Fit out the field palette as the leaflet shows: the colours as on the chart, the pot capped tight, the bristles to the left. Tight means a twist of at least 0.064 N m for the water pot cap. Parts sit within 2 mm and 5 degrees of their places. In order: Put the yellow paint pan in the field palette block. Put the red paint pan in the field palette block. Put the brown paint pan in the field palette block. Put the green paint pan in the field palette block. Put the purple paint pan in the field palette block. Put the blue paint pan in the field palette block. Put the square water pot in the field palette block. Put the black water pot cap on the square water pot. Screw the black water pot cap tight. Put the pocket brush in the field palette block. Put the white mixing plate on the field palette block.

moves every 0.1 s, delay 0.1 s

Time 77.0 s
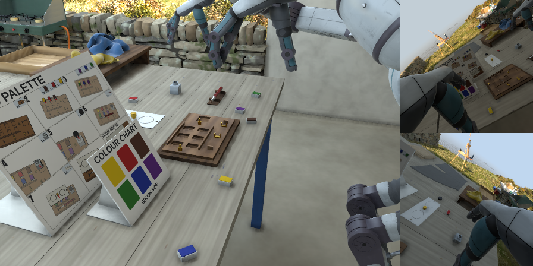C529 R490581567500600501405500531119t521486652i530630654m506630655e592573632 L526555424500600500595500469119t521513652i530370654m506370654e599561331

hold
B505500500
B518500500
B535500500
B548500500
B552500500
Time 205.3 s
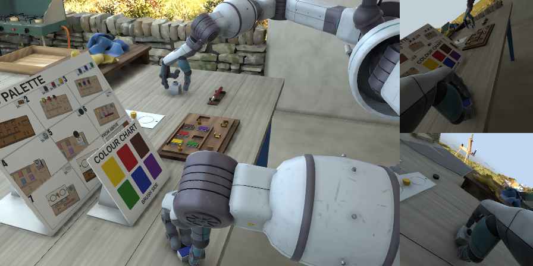C529 R475629581500600501404500529037t522519653i522597655m508554593e586564652 L492631374500600500545500411028t522465653i530418654m506417654e610583331

Lt500497500i500504500m500505500
Lt500497500i500504500m500505500
Lt499496500i500505500m500505500
Lt499501500i500502500m499500500
Lt500497499m500500499
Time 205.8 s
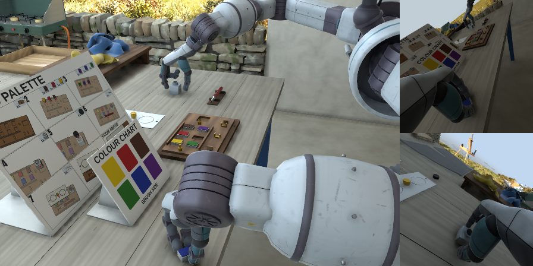C529 R475629581500600501404500529037t522519653i522597655m508554593e586564652 L492631374500600500545500411019t522462653i530423655m506424655e610583331

Lt501493498i500503499m500501499
Lt501490497i499504498m500503499
Lt501491498m500503499
Li500506498m500504499
hold
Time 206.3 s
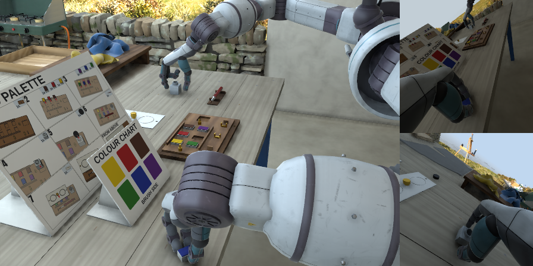C529 R475629581500600501404500529037t522519653i522597655m508554593e586564652 L492631374500600500545500411017t522461653i530423654m505423654e610583331

hold
L500497499
L499495499
L499490499
L500486500
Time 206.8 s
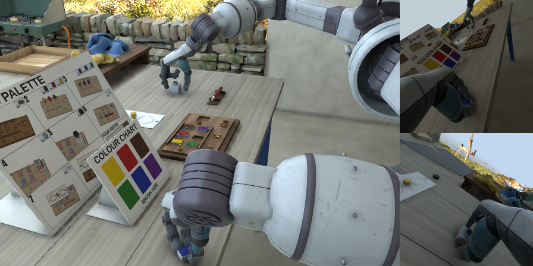C529 R475629581500600501404500529037t522519653i522597655m508554593e586564652 L492630373500600500545500411017t522461653i530424654m505424654e610583331

L500479500
L500475502
L501473510500501500500
L503475521500503500500e493495500
L505484532500506500500e492494500
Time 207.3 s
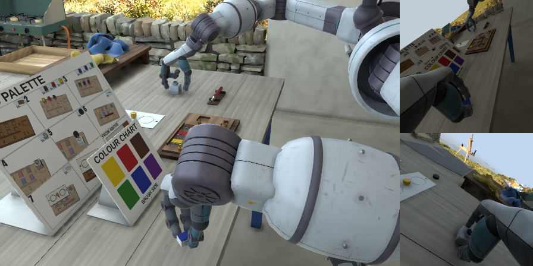C529 R475629581500600501404500529037t522519653i522597655m508554593e586564652 L492620375500600500545500411017t522461653i530424654m505424654e609583331

L507494538500508499500e492495500
L507499541500509499500
L506500541500510500500
L506500542501510500500
L506500542501509500500
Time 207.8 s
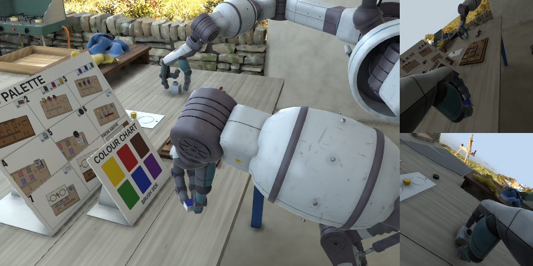C529 R475629581500600501404500529037t522519653i522597655m508554593e586565652 L495616393500600499532499405017t522461653i530424654m505424654e603581332

L505499542501509500500
L504499541500510500500
L505499541500510499500e478491503
L506499541501510499500e478488503
L507498542501509500500e478490505
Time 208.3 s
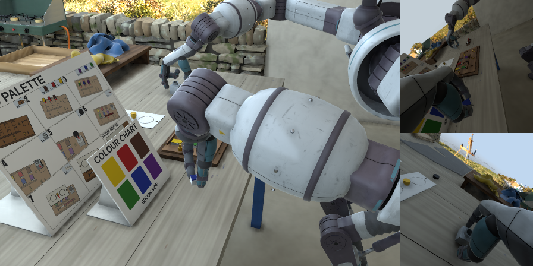C529 R475629581500600501404500529037t522519653i522597655m508554593e586565652 L498616414500600499516499401017t522461653i530424654m505424654e593578333

L507498541501509500500
L505498541501510500500
L502500540501510500500
L500502541500510500500
L498502542500509500500
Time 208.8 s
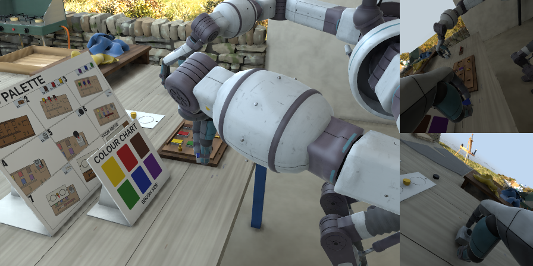C529 R475629581500600501404500529037t522519653i522597655m508554593e586565652 L501615435500600500499500400017t522461653i530424654m505424654e580574337

L497501543500509500500
L497500543501509500500
L497500542501510500500
L497502541501510500500
L496502542500509500500e461491523
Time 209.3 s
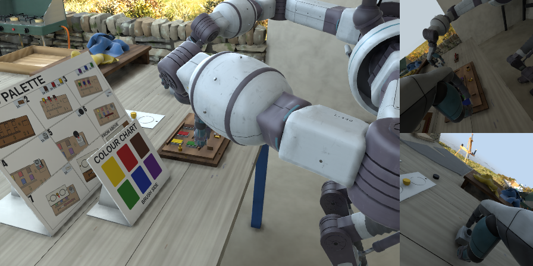C529 R475629581500600501404500529037t522519653i522597655m508554593e586565652 L500615456500600500483500402017t522461653i530424654m505424654e561567345

L496501542500509500500e462493524
L497502541501507500500e465494523
L497504537501504500500e472493522
L498511527e481497516
L500518516e489503509
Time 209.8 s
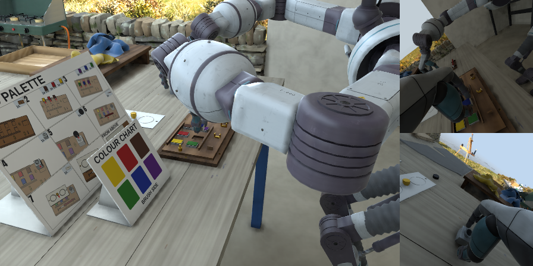C529 R475629581500600501404500529037t522519653i522597655m508554593e586564652 L498617477501600500470500405017t522461653i530424654m505424654e543563357

L500520507501500501500
L501519502
L500513500
L500508500
R500500500 L499504500
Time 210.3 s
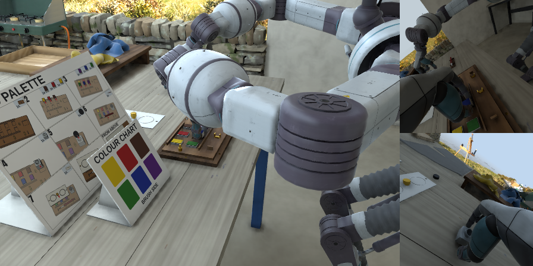C529 R475629581500600501404500529037t522519653i522597655m508554593e586565652 L498625481500600500469500405017t522461653i530424654m505424654e540565360

hold
hold
hold
L500499499500502500500
L500500499500503500500
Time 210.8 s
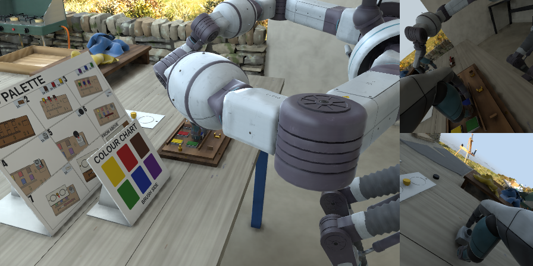C529 R475629581500600501404500529037t522519653i522597655m508554593e586565652 L498626481500600500469500405017t522461653i530424654m505424654e540565360

hold
hold
L500501500
hold
L500502500
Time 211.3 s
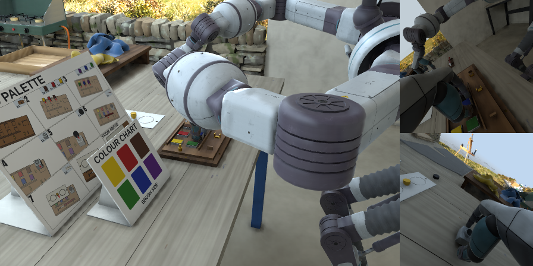C529 R475629581500600501404500529037t522519653i522597655m508554593e586565652 L498626481500600500467500406017t522461653i530424654m505424654e539565360

hold
L501502500
hold
L500503500
hold
L500504500
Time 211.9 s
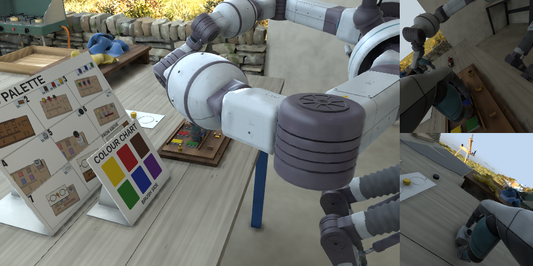C529 R475629581500600501404500529037t522519653i522597655m508554593e586565652 L498627481500600500467500406017t522461653i530424654m505424654e539565360

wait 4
L499502500
L499501500t500494498i499503499
Lt500498500i500501500m500501500
Lt500501500i501500500m500499500
Li500499500
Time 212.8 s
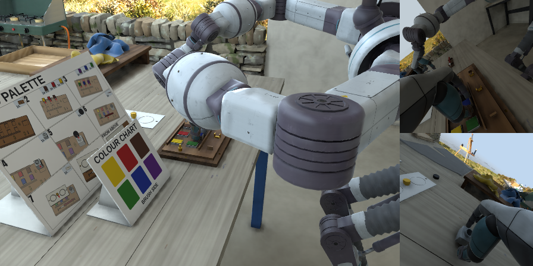C529 R475629581500600501404500529037t522519653i522597655m508554593e586565652 L498627481500600500467500406018t522462653i530423654m505424655e539565360

L500501500t500501500i500499500m500499500
Lt500501500i500499500m500499500
Lt500503500i500497500m500497500
Lt500504500i500496500m500497500
Lt500505500i500496500
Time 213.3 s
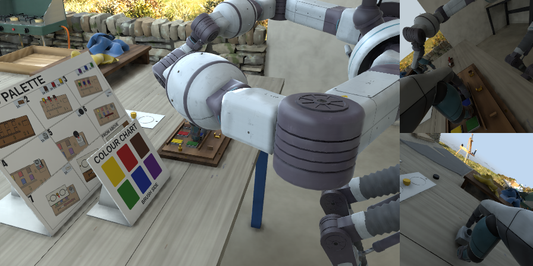C529 R475629581500600501404500529037t522519653i522597655m508554593e586565652 L498627481500600500467500406022t522463653i530421654m505421655e539565360

Li500497500
Lt500503500i500497500
Li500498500
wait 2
L500500501497500501500t500498500m500499499
L500499502495500502500t500494499i499502500m500502499
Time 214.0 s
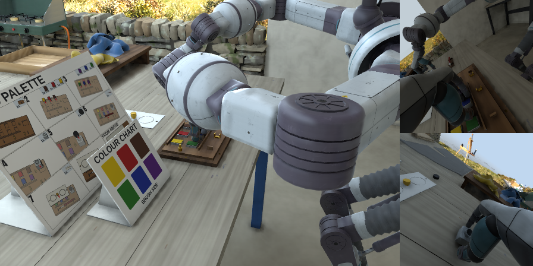C529 R475629581500600501404500529037t522519653i522597655m508554593e586565652 L498627481500600500467500406029t522468653i530417654m505420655e539565360

L501500502495500501500t500492499i499504499m501503499
L500500501
Li500502500m500502500
hold
Lt500501500
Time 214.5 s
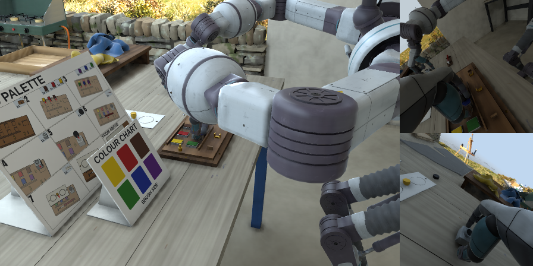C529 R475629581500600501404500529037t522519653i522597655m508554593e586565652 L498627482499600495467494406018t522460652i529421653m506422653e537563362

Lt500500501i500501500m500502500
hold
Lt500499500i500501500m500502500
Lt500498499i500502500m500503500
hold
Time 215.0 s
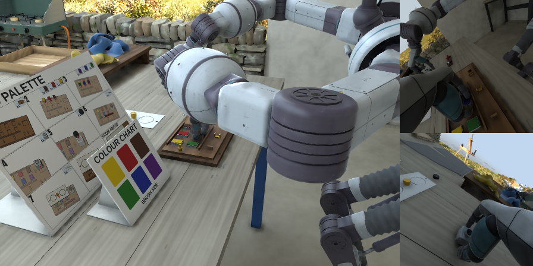C529 R475629581500600501404500529037t522519653i522597655m508554593e586565652 L498627482499600495467495406018t522460653i529422654m506424654e537563362

hold
L500500499502500500500t500498500
L500500499504500499500
L500499498505500498500i500501500
L499499498505500498500t500498500i500501500m500502500
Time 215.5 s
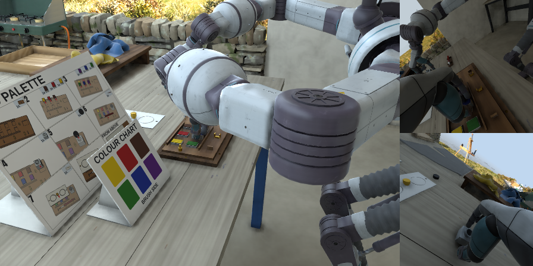C529 R475629581500600501404500529037t522519653i522597655m508554593e586565652 L498626482499600497467497406015t522459652i529423654m506425654e538564361

L499500498505500499500t500498500i500501500
L500501498505500499500t500497500i500502500m500502500
L500500499505500498500
L500500499504500498500i500502500m500503499
L500500499504500498500t500497499i500502500m500504499
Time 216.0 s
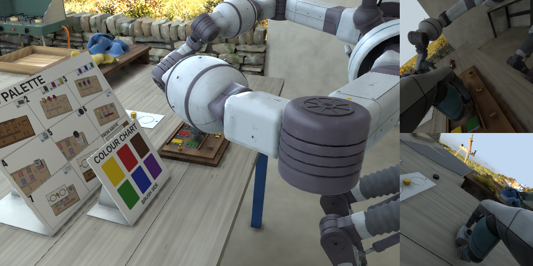C529 R475629581500600501404500529037t522519653i522597655m508554593e586565652 L498626481502600506467506406012t522457653i529425654m506426655e541566359

L500500499505500499500t500496499i500502500
L500499498505500499500t500494498i500503499m501505498
L499499498505500499500t501493498i500503499
hold
Lm500506498
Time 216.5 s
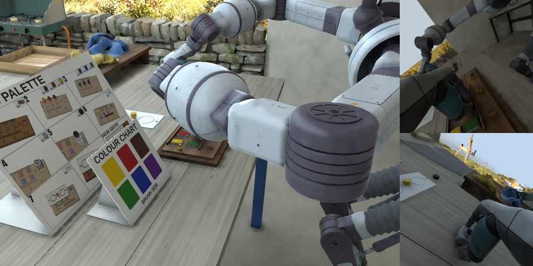C529 R475629581500600501404500529037t522519653i522597655m508554593e586565652 L498626481504599514467514407009t522456652i529428653m506427655e543567357

Lt500494499
hold
hold
Lt500497499m500503499
Lt500500499i500499500m500500499
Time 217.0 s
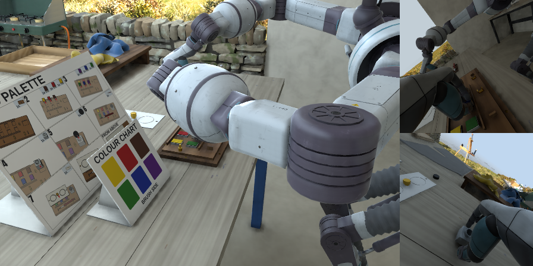C529 R475629581500600501404500529037t522519653i522597655m508554593e586565652 L498626481504599515467515407008t522456653i529429653m506427656e544567356

Lt500501500m500499500
Lt500501500
Lt500501500i500498500m500499500
Lt500501500i500498500m500498500
Lt500504500i500496500m500496500
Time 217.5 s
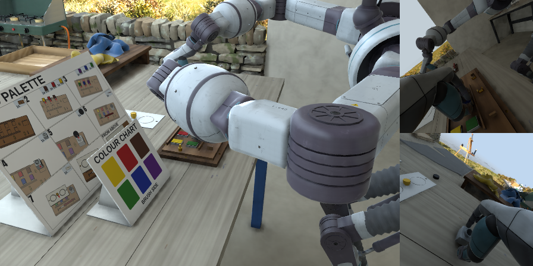C529 R475629581500600501404500529037t522519653i522597655m508554593e586565652 L497626481504599515467515407011t522457652i529428653m506426656e544567356

Li500496501m500495500
Lt500504500i500496501m500496499
Lt499503501m500498499
hold
Li500499501
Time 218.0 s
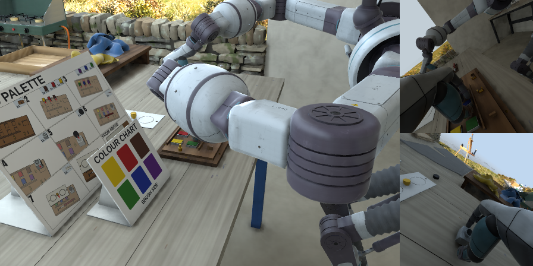C529 R475629581500600501404500529037t522519653i522597655m508554593e586565652 L497626481504599515467515407022t521463653i529422654m505420655e544567356

hold
Lm500501500
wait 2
L501498500
L501495501499500500500
L502492502496500501500
L501491505494500502500
L501494508492500502500
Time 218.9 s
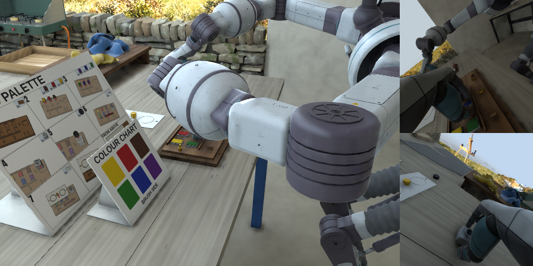C529 R475629581500600501404500529037t522519653i522597655m508554593e586565652 L498624481504599513467513407022t521463653i529421655m506421654e543567357

L501497510492499502500e487495512
L502499509493499502500
L502500508495500502500
hold
hold
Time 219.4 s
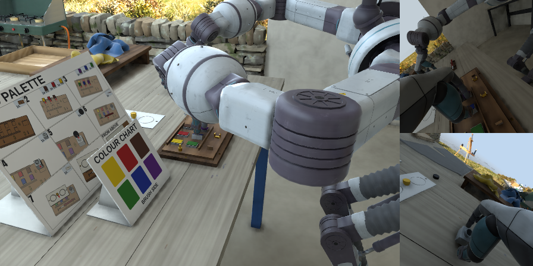C529 R475629581500600501404500529037t522519653i522597655m508554593e586564652 L498622485500600501467501405022t521463653i529421655m506421654e538564362

hold
hold
L500502501
L500504501
L500505501
L500504500
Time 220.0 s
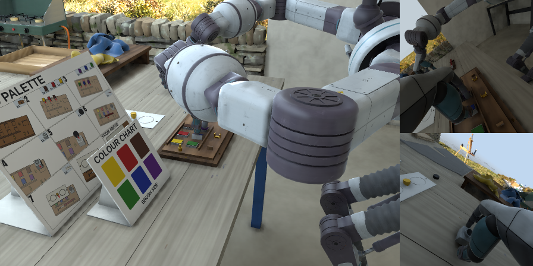C529 R475629581500600501404500529037t522519653i522597655m508554593e586564652 L499623485500600500467500406022t521463653i529421655m506421654e537563362

hold
L500502500
L500503500
hold
L500503500
L499504500t501500500
hold
L500504500
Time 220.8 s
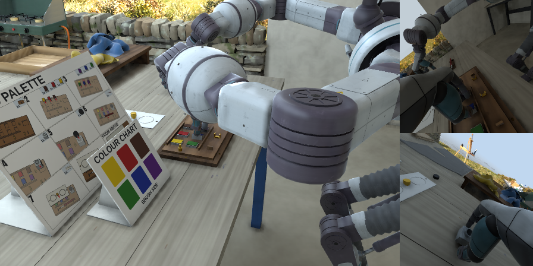C529 R475629581500600501404500529037t522519653i522597655m508554593e586564652 L498624485500600500467500406021t521463653i529421655m506421654e537564362

L500505500
hold
L500506500
hold
L500507500t500502501
hold
L500507500
L500508500
L500509500
L500509501t501502501
hold
L499501500500500500500
